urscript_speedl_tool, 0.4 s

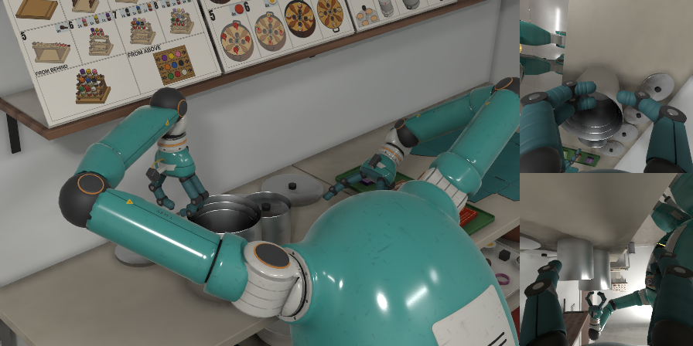R 234 1012 1730, -60 58 -55, 68 0 -74, 126, tips 0 -75 145, 12 74 147, -12 74 147. L -154 887 1489, 6 100 -3, -84 7 54, 25, tips 0 22 129, 12 -21 131, -12 -20 131. Base. Camera 1110, 1 47 88, 100 -1 0

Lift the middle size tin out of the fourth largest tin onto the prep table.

speedl(in_tool([0.000, 0.000, 0.000, 0.00, 0.00, 0.00]), a=5) # right
rq_move(0) # right
set_thumb([0.000, 0.000, 0.000]) # right
set_index([0.000, 0.000, 0.000]) # right
set_middle([0.000, 0.000, 0.000]) # right
speedl(in_tool([-0.213, -0.038, 0.000, 0.00, 0.03, 0.26]), a=5) # left
rq_move(204) # left
set_thumb([0.000, 0.000, 0.000]) # left
set_index([0.000, 0.000, 0.000]) # left
set_middle([0.000, 0.000, 0.000]) # left
set_base([0.000, 0.000, 0.000])
